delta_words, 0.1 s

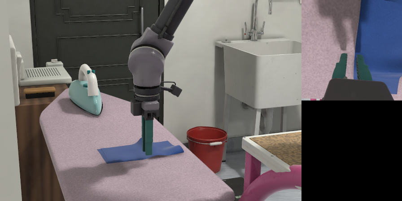R -9 470 1206, 0 100 0, -29 0 96, 16. Camera 1384, 0 27 96, 100 0 0

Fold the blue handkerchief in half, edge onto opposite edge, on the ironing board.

R right 2 up 24 near 7 tipaway 0 open 34
